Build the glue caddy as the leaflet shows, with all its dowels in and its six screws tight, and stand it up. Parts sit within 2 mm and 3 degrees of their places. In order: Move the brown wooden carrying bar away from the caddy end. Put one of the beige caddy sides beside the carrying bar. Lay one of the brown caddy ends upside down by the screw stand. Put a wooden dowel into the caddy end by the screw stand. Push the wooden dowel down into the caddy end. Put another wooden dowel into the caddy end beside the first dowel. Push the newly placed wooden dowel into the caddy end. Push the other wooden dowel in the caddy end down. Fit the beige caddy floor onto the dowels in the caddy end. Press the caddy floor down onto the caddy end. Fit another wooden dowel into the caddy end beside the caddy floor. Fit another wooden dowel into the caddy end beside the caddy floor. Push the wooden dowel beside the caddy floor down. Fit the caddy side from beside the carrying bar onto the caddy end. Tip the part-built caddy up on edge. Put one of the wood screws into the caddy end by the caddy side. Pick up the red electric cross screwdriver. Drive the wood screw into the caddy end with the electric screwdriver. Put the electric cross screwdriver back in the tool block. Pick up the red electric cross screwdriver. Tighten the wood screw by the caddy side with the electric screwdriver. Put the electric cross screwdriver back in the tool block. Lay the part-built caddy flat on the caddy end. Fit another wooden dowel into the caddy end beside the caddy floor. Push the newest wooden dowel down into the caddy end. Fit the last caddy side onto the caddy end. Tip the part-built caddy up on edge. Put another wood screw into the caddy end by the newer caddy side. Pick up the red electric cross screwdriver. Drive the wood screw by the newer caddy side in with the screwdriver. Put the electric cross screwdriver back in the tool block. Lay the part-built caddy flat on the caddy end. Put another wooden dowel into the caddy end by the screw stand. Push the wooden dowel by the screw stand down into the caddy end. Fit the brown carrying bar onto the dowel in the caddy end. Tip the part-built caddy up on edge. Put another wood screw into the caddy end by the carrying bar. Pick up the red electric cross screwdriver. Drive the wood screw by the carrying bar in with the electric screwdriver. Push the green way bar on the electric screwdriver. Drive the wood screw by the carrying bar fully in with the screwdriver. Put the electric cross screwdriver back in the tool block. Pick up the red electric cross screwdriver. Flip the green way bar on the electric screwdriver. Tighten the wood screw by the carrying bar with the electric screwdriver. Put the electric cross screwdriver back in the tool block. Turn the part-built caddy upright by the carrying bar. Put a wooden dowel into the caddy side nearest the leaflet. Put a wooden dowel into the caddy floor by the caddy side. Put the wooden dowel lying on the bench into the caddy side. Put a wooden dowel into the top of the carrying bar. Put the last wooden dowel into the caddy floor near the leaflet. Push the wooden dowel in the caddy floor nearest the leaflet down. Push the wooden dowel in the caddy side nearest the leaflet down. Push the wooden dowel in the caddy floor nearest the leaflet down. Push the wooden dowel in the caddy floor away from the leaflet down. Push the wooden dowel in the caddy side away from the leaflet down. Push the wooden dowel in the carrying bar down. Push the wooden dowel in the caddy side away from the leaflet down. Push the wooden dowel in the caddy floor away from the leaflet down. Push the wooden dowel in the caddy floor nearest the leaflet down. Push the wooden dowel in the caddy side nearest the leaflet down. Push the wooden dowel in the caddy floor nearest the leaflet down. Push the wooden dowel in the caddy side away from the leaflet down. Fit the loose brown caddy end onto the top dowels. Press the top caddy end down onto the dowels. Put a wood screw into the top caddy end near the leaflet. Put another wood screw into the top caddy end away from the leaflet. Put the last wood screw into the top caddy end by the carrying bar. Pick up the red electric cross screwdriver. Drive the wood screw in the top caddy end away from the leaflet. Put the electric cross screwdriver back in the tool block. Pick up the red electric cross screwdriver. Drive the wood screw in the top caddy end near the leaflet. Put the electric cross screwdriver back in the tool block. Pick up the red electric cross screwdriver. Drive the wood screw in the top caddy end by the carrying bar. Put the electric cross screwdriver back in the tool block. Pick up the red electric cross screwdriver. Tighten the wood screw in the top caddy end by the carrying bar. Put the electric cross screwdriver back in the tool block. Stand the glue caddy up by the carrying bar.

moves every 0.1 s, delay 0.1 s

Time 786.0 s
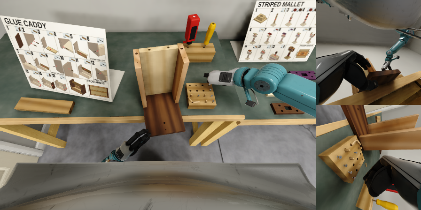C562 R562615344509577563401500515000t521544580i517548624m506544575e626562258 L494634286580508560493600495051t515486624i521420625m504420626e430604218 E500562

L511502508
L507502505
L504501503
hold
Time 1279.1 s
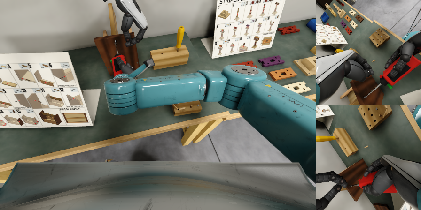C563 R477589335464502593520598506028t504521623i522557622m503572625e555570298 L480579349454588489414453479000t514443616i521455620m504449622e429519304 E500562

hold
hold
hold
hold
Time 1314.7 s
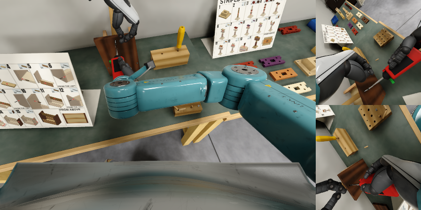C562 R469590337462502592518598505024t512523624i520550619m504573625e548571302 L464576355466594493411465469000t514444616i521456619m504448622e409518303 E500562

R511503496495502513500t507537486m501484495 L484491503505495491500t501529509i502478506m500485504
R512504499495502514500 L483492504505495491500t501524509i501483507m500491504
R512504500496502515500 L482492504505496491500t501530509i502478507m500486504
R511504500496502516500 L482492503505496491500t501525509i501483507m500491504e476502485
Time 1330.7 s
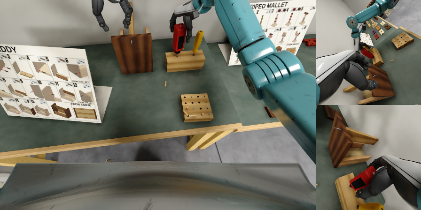C561 R523592382501600500440500580074t515502625i521592625m504591625e565563300 L466565355497600508406500465047t515485624i521423625m504422625e395519294 E500562

hold
hold
hold
hold
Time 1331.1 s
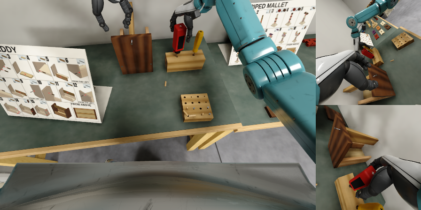C561 R524591382500600500439500579074t515502625i521592625m504591625e565563300 L466565355497600508406500465047t515485624i521423625m504422625e395519294 E500562

R500500499500503500500i500499500
R499501499500506500500t500502500i500496500m500499500
R500503500500508500500t500501500i500498500m500498500
R500503501500510500500i500498500m500499500
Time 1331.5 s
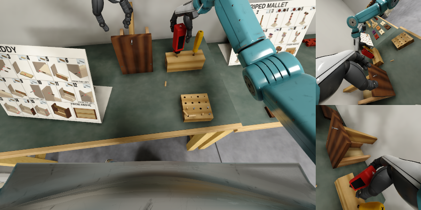C561 R523592382500600500444500583072t515503625i521589625m504591625e565563300 L466565355497600508406500465047t515485624i521423625m504422625e395519294 E500562

R499503500500512500500t500505500i500496500m500497500
R498504500500513500500t500503500i500498500m500497500
R498505500500512500500t500503500
R498505500500511500500t500502500i500496500
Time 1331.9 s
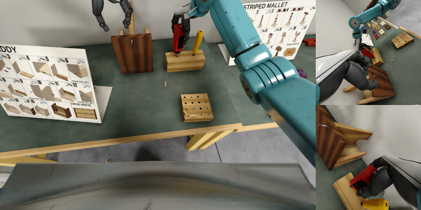C561 R523594382500600500461500592066t515506625i521587625m504587625e564567299 L466565355497600508406500465047t515485624i521423625m504422625e395519294 E500562

R499506500500507500500t499500500i500498500m500498500
R499508499500503500500t500503500i500496500m500495500
R500509499
R501508500t500503500i500497500m500496500
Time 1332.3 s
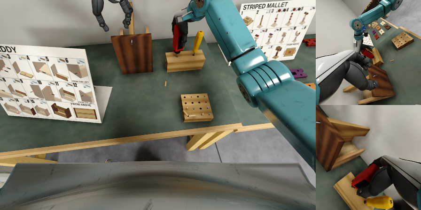C561 R522597382500600500468500595059t515508625i521583625m504583626e563569298 L466565355497600508406500465047t515485624i521423625m504422625e395519294 E500562

R501507501t500503500
R500506500t500503500i500498500m500498500
R500505500t500499500i500499500m500499500
Rt500503500i500496500m500497500
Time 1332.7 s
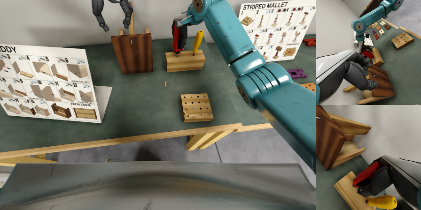C561 R523599382500600500467500595054t515511625i521580625m504581626e563569297 L466565355497600508406500465047t515485624i521423625m504422625e395519294 E500562

Rt500501500i500499500m500499500
R500501500t500502500i500499500m500499500
Ri500502500m500501500
hold
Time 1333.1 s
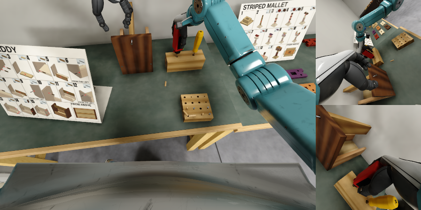C561 R523600382500600500467500595052t515512625i521580625m504580626e563570297 L466565355497600508406500465047t515485624i521423625m504422625e395519294 E500562

Rt500502500i500497500m500497500
Rt500505500i500495500m500495500
Ri500495500m500495500
Rt500505500i500495500m500495500
Rt500505500i500495500m500494500
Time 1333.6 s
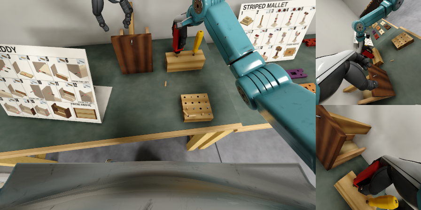C561 R523600382500600500467500595043t515517625i521575625m504575626e563570297 L466565355497600508406500465047t515485624i521423625m504422625e395519294 E500562

Rt500505500i500495500m500494500
Rt500502499i500499500m500499499
Rt500506499i500497500m500499499
Rt500510498i500495499m500497499
Rt500511498i500494499m500496499
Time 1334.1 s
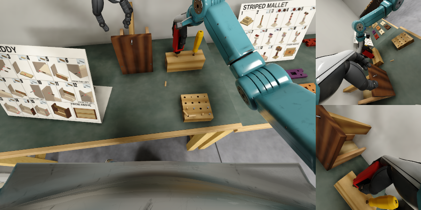C561 R523600382500600500467500595037t515520624i521572625m504572626e563570297 L466565355497600508406500465047t515485624i521423625m504422625e395519294 E500562

Rt500511498i499492498m500495499
hold
R500501500
R500502501t501511498i500493499
R500503501
R500504500
R500505500
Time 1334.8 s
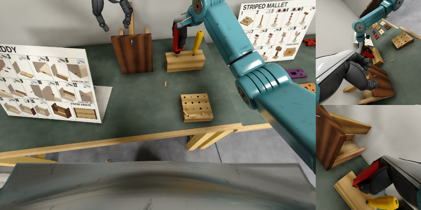C561 R523600382499600501467499595037t516520624i521572625m504572625e563570297 L466565355497600508406500465047t515485624i521423625m504422625e395519294 E500562

hold
R500505499
hold
hold
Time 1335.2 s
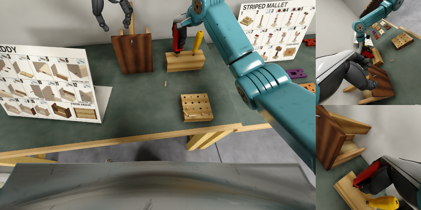C561 R523600382499600501467499595037t516520624i521572625m504572625e563570297 L466565355497600508406500465047t515485624i521423625m504422625e395519294 E500562

hold
hold
hold
hold
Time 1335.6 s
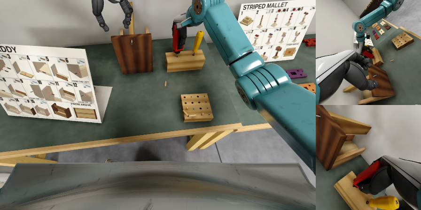C561 R523600382499600501467499595037t516520624i521572625m504572625e563570297 L466565355497600508406500465047t515485624i521423625m504422625e395519294 E500562

hold
hold
R500505500
hold
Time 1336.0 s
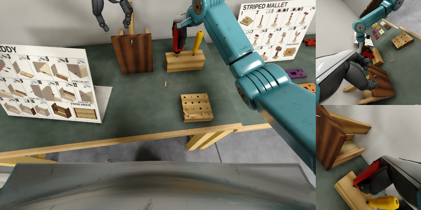C561 R522600382499600501467499595037t516520624i521572625m504572625e563570297 L466565355497600508406500465047t515485624i521423625m504422625e395519294 E500562

hold
hold
hold
hold
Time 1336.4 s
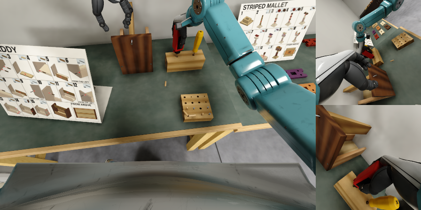C561 R522600382499600501467499595037t516520624i521572625m504572625e563570297 L466565355497600508406500465047t515485624i521423625m504422625e395519294 E500562

hold
Rt499511499
hold
hold
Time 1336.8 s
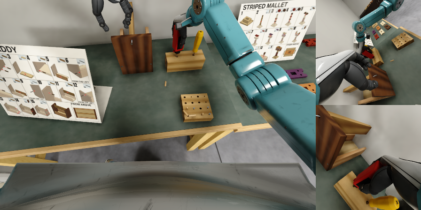C561 R522600382499600501467499595037t515519624i521572625m504572625e563570297 L466565355497600508406500465047t515485624i521423625m504422625e395519294 E500562

hold
hold
hold
hold
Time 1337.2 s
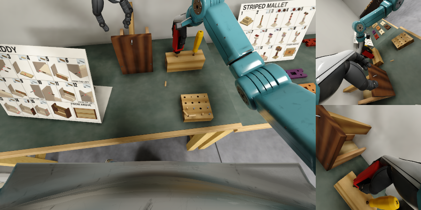C561 R522600382499600501467499595037t515519625i521572625m504572625e563570297 L466565355497600508406500465047t515485624i521423625m504422625e395519294 E500562

hold
hold
hold
hold
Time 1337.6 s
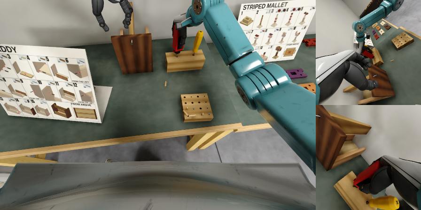C561 R522600382499600501467499595037t515520625i521572625m504572625e563570297 L466565355497600508406500465047t515485624i521423625m504422625e395519294 E500562

hold
hold
hold
hold
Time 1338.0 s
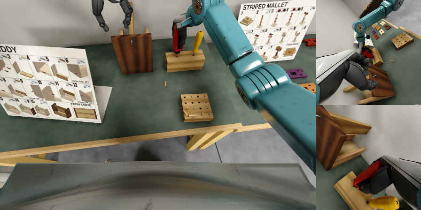C561 R522600382499600501467499595037t515520625i521572625m504572625e563570297 L466565355497600508406500465047t515485624i521423625m504422625e395519294 E500562

hold
hold
hold
hold
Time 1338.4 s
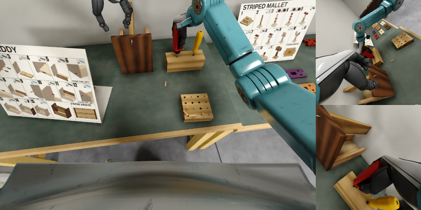C561 R522600382499600501467499595037t515520625i521572625m504572625e563570297 L466565355497600508406500465047t515485624i521423625m504422625e395519294 E500562

Rt501511498
hold
R501504500t502519496i500488497m501493498
R501503500t503531491i499480494m501489496
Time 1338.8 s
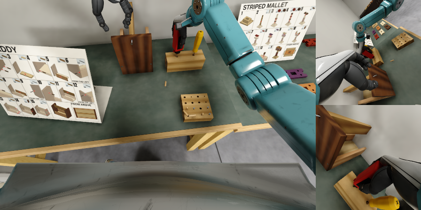C561 R522600382499600501467499595037t515520624i521572625m504572625e563570297 L466565355497600508406500465047t515485624i521423625m504422625e395519294 E500562

R501502500t504536488i499476493m501487496
Rt504537487i499476492
Rm500487496
hold
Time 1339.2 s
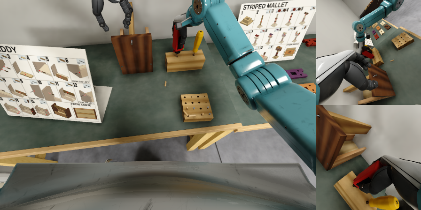C561 R523600382500600500467499595035t516521624i521571625m504572625e563570297 L466565355497600508406500465047t515485624i521423625m504422625e395519294 E500562

hold
hold
hold
hold
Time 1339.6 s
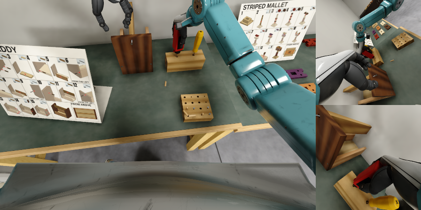C561 R523600382500600500467500595035t516521624i521571625m504571625e563570297 L466565355497600508406500465047t515485624i521423625m504422625e395519294 E500562

hold
R500498500
R501493500
R500486500
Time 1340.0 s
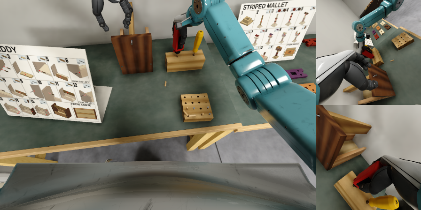C561 R523600382500600500467500595035t516521624i521571625m504572625e563569297 L466565356497600508406500465047t515485624i521423625m504422625e395519294 E500562

R500480500
R500477500
R500477500
R499479499
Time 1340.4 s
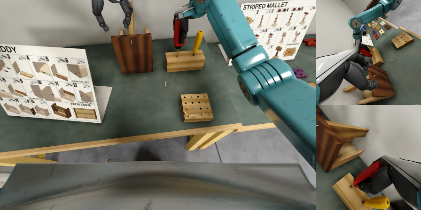C561 R523592382500600500467500595035t516521624i521571625m504571625e563567299 L466565355497600508406500465047t515485624i521423625m504422625e395519294 E500562

R498479499
R499479500t502536487e502488505
R500480501
R501483500
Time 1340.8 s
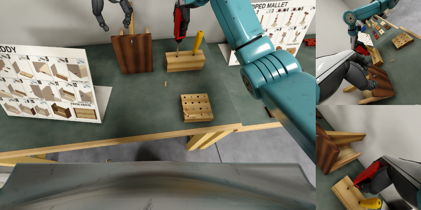C561 R522583382500600500467500595035t515521624i521571625m504572625e563563301 L466565355497600508406500465047t515485624i521423625m504422625e395519294 E500562

R500487500
R500491500
R500493499
R497494496502498498500
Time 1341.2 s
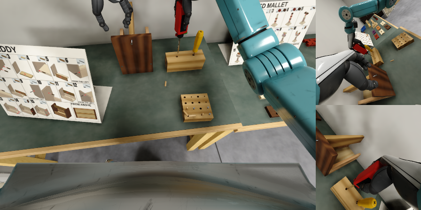C561 R523578382500600500467500595035t515521624i521571625m504572625e563559302 L466565355497600508406500465047t515485624i521423625m504422625e395519294 E500562

R493495492503496496500
R489495486504493493500
R486494482506491491500
R484495479507490491500
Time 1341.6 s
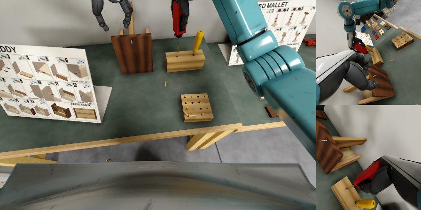C561 R519576377509599507458497591035t515521624i521571625m504572625e564561301 L466565355497600508406500465047t515485624i521423625m504422625e395519294 E500562

R484496478506490491500
R485496479506490491500
R486497480506490491500
R487498479506490491500
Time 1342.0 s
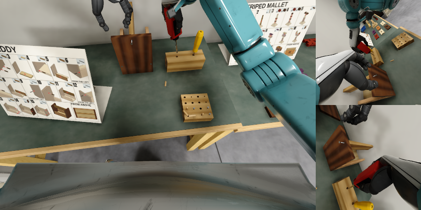C561 R512575369520596519445495583035t515521624i521571625m504572625e564565300 L466565355497600508406500465047t515485624i521423625m504422625e395519294 E500562

R487498478506490491500
R488498482505492492500
R490499486504494494500
R493499490503495496500
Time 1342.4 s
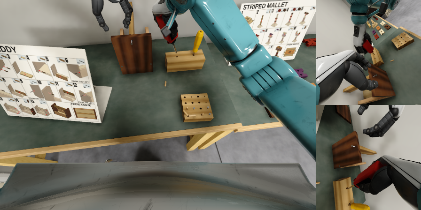C561 R508574362528592529435496576035t515521624i521571625m504572625e564566299 L466565355497600508406500465047t515485624i521423625m504422625e395519294 E500562

R497499493502497497500
R499499496
hold
hold
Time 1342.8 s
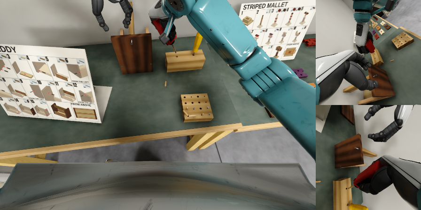C561 R507574359530590532432496574035t515521624i521571625m504572625e564567299 L466565355497600508406500465047t515485624i521423625m504422625e395519294 E500562

hold
R499499500500499500500
R497499502 L497500501500499500500 B499500497
R493499504500498500500 L492500502 B497500493
R488499506500497500500 L488500502500498500500 B494500489
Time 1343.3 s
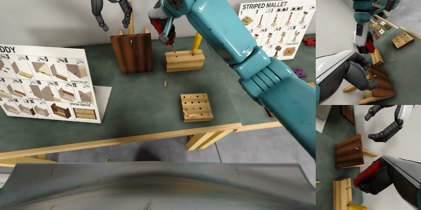C561 R506574360530590532432496573035t515521624i521571625m504572625e564566298 L466565356497600508406500465047t515485624i521423625m504422625e395519294 E500562

R484499507500497500500 L485499502500496500500 B493501485
R481498508500497500500t504536487 L483499503500496500500 B492501482
R480498509500496500500 L481500504500496500500 B491501481
R481499508500496500500 L481501503500496500500 B491501482
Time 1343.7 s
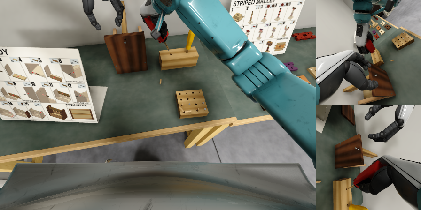C562 R500576364529590533429497570035t515521624i521571625m504572625e559565299 L460567358497600508408500461047t515485624i521423625m504422625e392522292 E500562

R482498507501496501500 L483500502500497500500 B492501483
R485499506501497501500 L485500502500497500500 B494500486
R489500504500498500500 L490500502 B495500490
R494499502 L495500501500499501500 B497500494
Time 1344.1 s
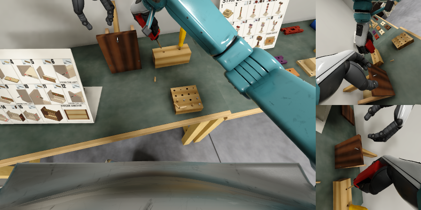C562 R494576367526590536424496564035t515521624i521571625m504572625e556563302 L454566358496600507411500454047t515485624i521423625m504422625e392523287 E500562

R497498500500499500500
hold
hold
L500500500
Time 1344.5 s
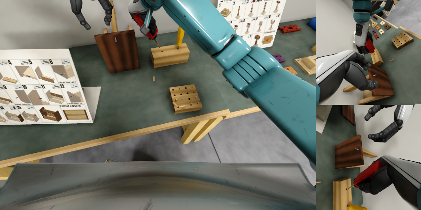C562 R492576368526590536423497564035t515521624i521571625m504572625e554563302 L453567358496600507411499454047t515485624i521423625m504422625e391523288 E500562

hold
hold
hold
R498500495502498498500
R495501490504495496500
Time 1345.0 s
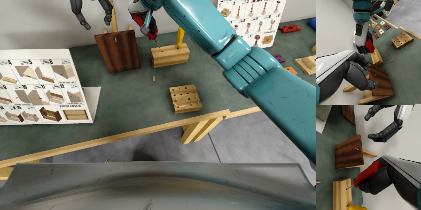C562 R493576368526590536424496564035t515521624i521571625m504572625e554563302 L453567358496600507411499454047t515485624i521423625m504422625e391523288 E500562

R491502485505493494500
R489503482507491492500
R489504479508490491500
R490504479508489491500
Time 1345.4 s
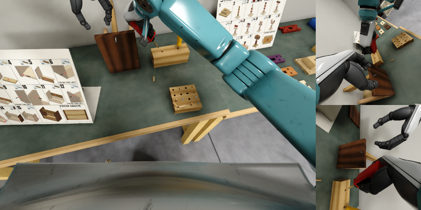C562 R489577362529584545417498556035t516521624i521571625m504572625e555565301 L453567358496600507411499454047t515485624i521423625m504422625e391523288 E500562

R490504480508489491500
R490506480507490491500
R492507480507490491500
R493506480508490491500
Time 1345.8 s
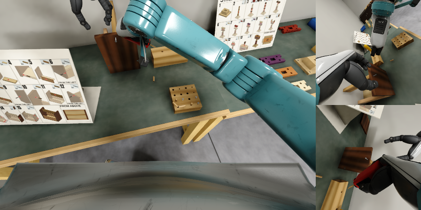C562 R485579354532574560410504543035t516521624i521571625m504572625e556567300 L453567358496600507411499454047t515485624i521423625m504422625e391523288 E500562

R494507481508490492500
R494508482507490492500
R495509484507490491500
R496508485508490491500
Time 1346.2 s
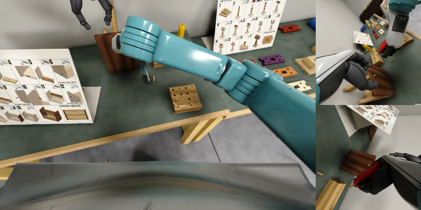C562 R482582346530560574405513528035t516521624i521571625m504572625e558570299 L453567358496600507411499454047t515485624i521423625m504422625e391523288 E500562

R497508485508489491500t502535488
R498507485508489491500
R498507485508490491500
R498508486507490491500
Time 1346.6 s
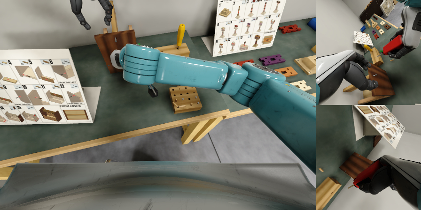C562 R481585340525548584404522516035t516521624i521571625m504571625e560570299 L453567358496600507411499454047t515485624i521423625m504422625e391523288 E500562

R497507487507490491500
R497507489508490491500
R498507490508490492500
R499507491507490492500
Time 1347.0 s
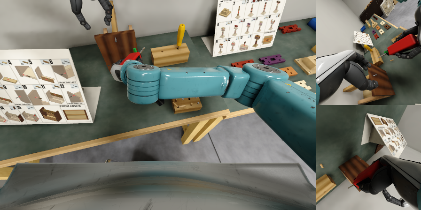C562 R479588335518535592406534505035t516521624i521571625m504571625e562570299 L453567358496600507411499454047t515485624i521423625m504422625e391523288 E500562

R500507492507489491500
R500507492508490491500
R501506493508490491500
R501506494508490491500
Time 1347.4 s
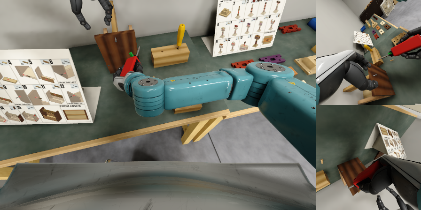C562 R478591331505521598412547495035t516521624i521571625m504572625e566569299 L453567358496600507411499454047t515485624i521423625m504422625e391523288 E500562

R501505495508489491500e508491504
R502506496508489491500e508490504
R503505497508490491500
R502504497507490492500
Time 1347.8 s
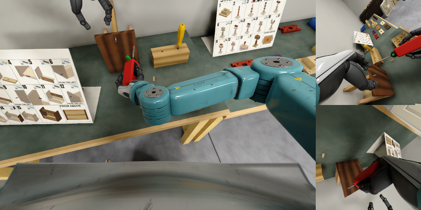C562 R479593330491509599421560488035t516521624i521571625m504572625e569565301 L453567358496600507411499454047t515485624i521423625m504422625e391523288 E500562

R501503499507490492500
R498503500507491492500
R489499499504495495500
R480495498
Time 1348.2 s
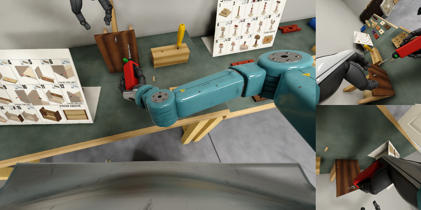C562 R478594329480501598430569485035t516521624i521571625m504572625e571563301 L453567358496600507411499454047t515485624i521423625m504422625e391523288 E500562

R479494498500500500500
R483496499
R489498499
R493499499
